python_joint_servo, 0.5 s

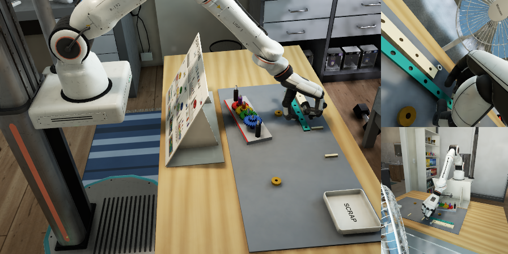R joints -1 53 86 -83 14 66, 799 -29 16, 1 -27 -96, 100 4 0, 18, tips 24 39 155, 24 95 156, 9 62 106, -14 57 94, -30 55 85. Torso joints 586. Base. Camera 427 -1044 842, -2 78 -63, 100 -3 -7
arm.servo_j([-0.022, 0.931, 1.505, -1.444, 0.240, 1.144])
arm.gripper.move(0.018)
arm.move_thumb(0.024, 0.039, 0.155)
arm.move_index(0.024, 0.095, 0.156)
arm.move_middle(0.009, 0.062, 0.106)
arm.move_ring(-0.014, 0.057, 0.094)
arm.move_little(-0.030, 0.055, 0.085)
torso.move(0.586)
base.move(0.000, 0.000, 0.000)

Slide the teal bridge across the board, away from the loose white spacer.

arm.servo_j([-0.022, 0.950, 1.499, -1.498, 0.237, 1.201])
arm.gripper.move(0.017)
arm.move_thumb(0.024, 0.042, 0.155)
arm.move_index(0.024, 0.092, 0.156)
arm.move_middle(0.008, 0.061, 0.105)
arm.move_little(-0.030, 0.056, 0.084)
